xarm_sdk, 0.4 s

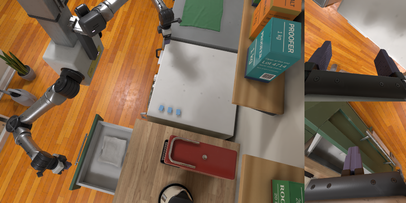R 129 -629 895, 37 -3 -93, -77 54 -33, 0. L 470 297 972, 0 0 -100, 50 -87 0, 94. Base. Camera 598 -535 2036, -8 32 -94, 97 24 0
right.set_servo_cartesian([128.6, -628.8, 894.8, -160.4, 10.3, -121.3])
right.set_gripper_position(0)
left.set_servo_cartesian([470.4, 296.9, 971.6, 179.8, 0.0, 29.8])
left.set_gripper_position(848)
base.move(0.0, 0.0, 0.0)

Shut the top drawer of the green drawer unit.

right.set_servo_cartesian([115.5, -642.6, 882.0, -156.1, 10.0, -116.7])
left.set_servo_cartesian([470.0, 297.0, 971.4, 179.8, 0.0, 29.8])
base.move(0.1, 0.1, 0.0)
